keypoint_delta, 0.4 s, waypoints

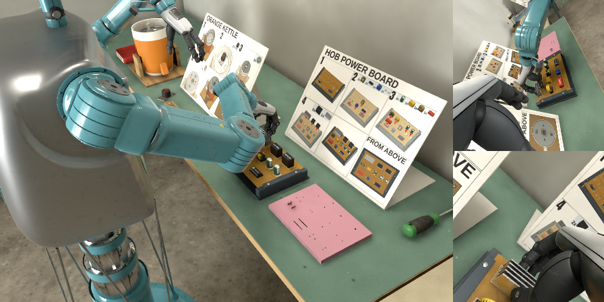R 51 749 1085, -1 100 1, 88 1 47, 20, tips 15 28 124, 25 63 125, 7 63 125. L -174 546 1246, 0 100 0, -80 0 59, 96, tips 15 12 123, 21 -106 124, 4 -106 125. Base. Camera 808, -5 60 80, 100 8 0

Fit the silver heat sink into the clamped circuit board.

R500499500504499502496499497t500500500i500500500m500500500 L500500500 B500500500
